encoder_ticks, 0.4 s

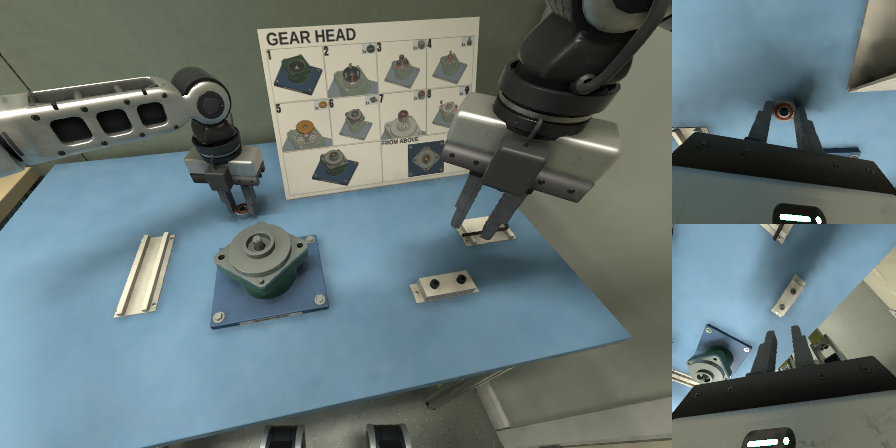R joints 110 49 -89 128 -70 95 -70, 318 -156 169, 0 0 -100, -52 -86 0, 22. L joints 86 38 -93 89 87 -85 46, 492 178 23, 0 0 -100, -8 -100 0, 31. Torso joints 382. Base. Camera 118 -1 392, 66 0 -75, -1 -100 0
3300,2609,1036,3500,1255,3124,1256,22,3029,2480,992,3059,3041,1083,2577,31,382,0,0,2048

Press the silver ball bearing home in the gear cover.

3297,2609,1033,3502,1251,3121,1257,22,3051,2480,987,3069,3058,1074,2585,21,384,0,0,2048
